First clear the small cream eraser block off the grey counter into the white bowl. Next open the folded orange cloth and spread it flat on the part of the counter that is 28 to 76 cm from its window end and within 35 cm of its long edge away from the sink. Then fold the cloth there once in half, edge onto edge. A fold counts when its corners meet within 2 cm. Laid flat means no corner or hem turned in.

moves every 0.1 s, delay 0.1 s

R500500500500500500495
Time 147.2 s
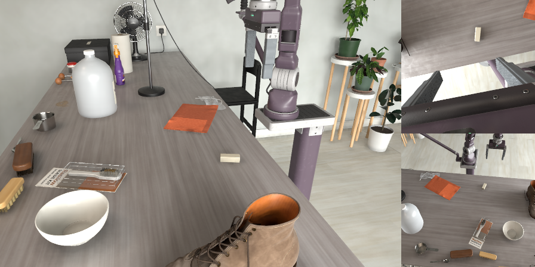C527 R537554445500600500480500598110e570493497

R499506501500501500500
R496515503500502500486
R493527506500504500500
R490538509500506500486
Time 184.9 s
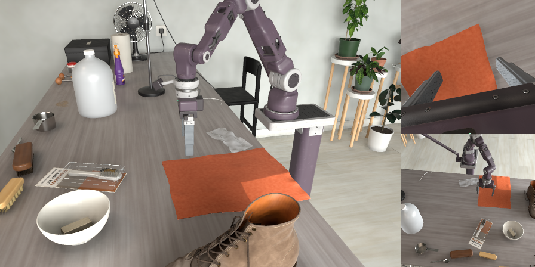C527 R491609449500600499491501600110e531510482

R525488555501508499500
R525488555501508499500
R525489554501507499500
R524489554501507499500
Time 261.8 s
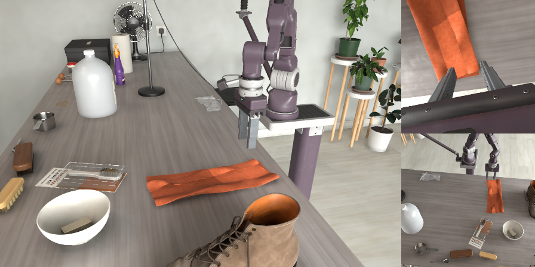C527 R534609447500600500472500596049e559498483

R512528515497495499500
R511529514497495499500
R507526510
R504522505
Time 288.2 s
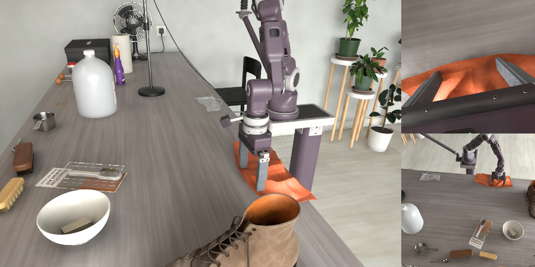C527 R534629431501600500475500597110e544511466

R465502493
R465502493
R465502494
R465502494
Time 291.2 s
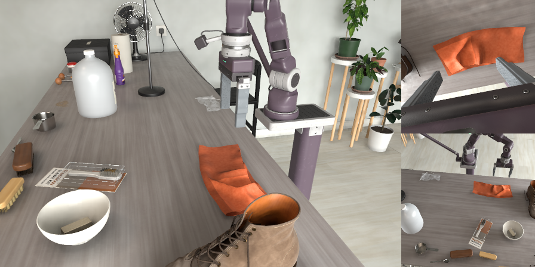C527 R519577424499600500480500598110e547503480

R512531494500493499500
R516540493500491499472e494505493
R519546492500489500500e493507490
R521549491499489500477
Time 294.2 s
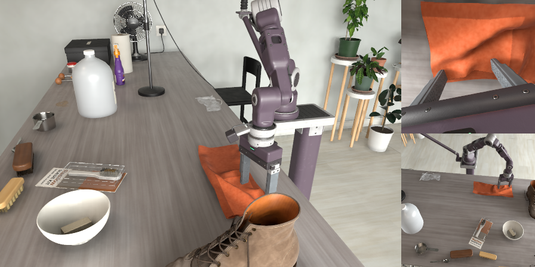C527 R536629414500600500451500587091e542518459

hold
hold
hold
hold
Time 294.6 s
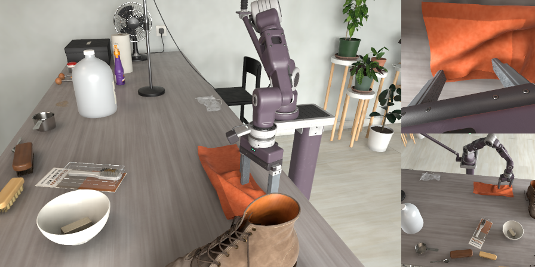C527 R536629413501600500451500587095e542518458

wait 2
R500495501
R500484502500500500496
R498473506499502500500
R496470514500506500484
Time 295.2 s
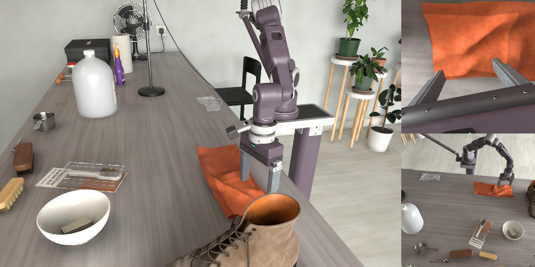C527 R536624413501600500451501587097e543517460

R492479526500511500500
R489491536501516500477
R486499541501518500500e501486524
R486501542501519500492e500488522
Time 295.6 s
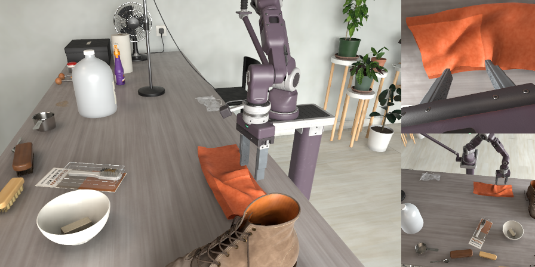C527 R533617425500600499467501594068e545509469

R488505536501516500500
R491509527501513501500
R495518516501508501500
R498524508501503500500
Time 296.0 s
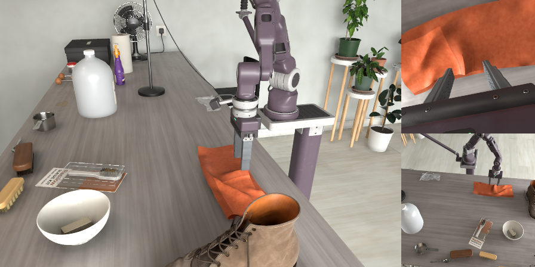C527 R528620438500600499487501599060e545506476

R499522503
R500517501
R500512500
R500509500
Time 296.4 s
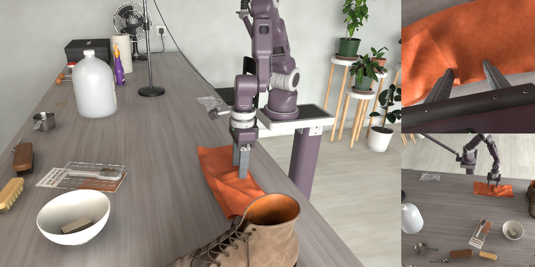C527 R528628439500600500488500599060e543509471

R499507500
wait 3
R500504500
R500502500500500501506
R499502502
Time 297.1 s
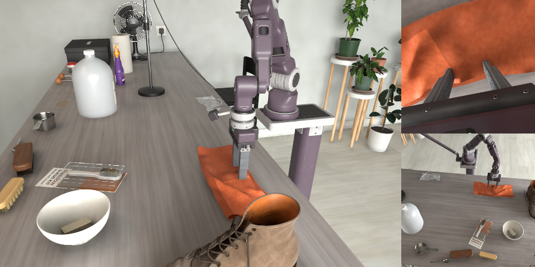C527 R528629439500600500488500599060e542509470

R499502503500500500512
R499502504
R500502504500500500507
R500502504
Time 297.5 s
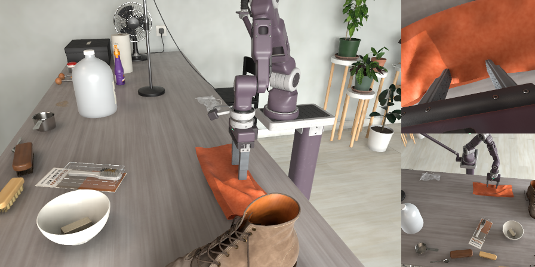C527 R528629440500600500488500599077e543509471

R500502504
hold
R500502502
hold
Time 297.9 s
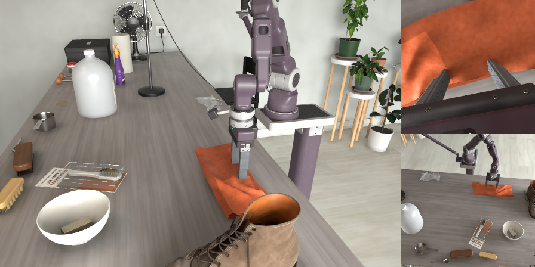C527 R528629441500600500488500599078e543509471

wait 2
R500491501
R500479500
R499463499
R498452500501499500509
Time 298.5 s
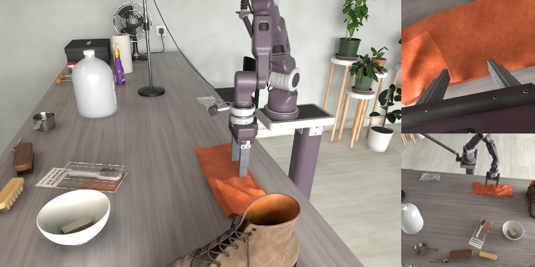C527 R528625441500600500488500599078e544507474

R497444500501498500500
R496442500500497500519
R494441500500497500500
R493443501501496500509
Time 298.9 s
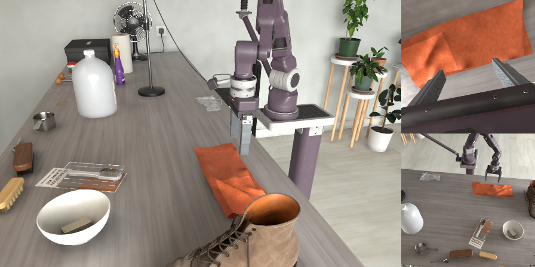C527 R526604441499600500486500599097e550500486

R493445501501496500500
R494450500500497500504
R495461500500498499500
R497472500501498499500
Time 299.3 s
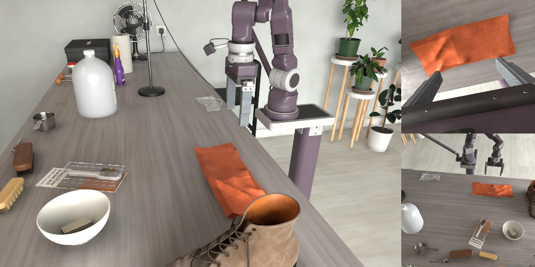C527 R524582441499600500481500598110e556496492

R498486501
R499495500
hold
hold
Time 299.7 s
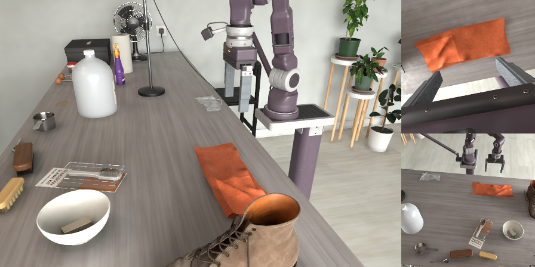C527 R523575441500600500480500598110e556496493

hold
R500508507500500500493
R500517515500500500480
R501527525
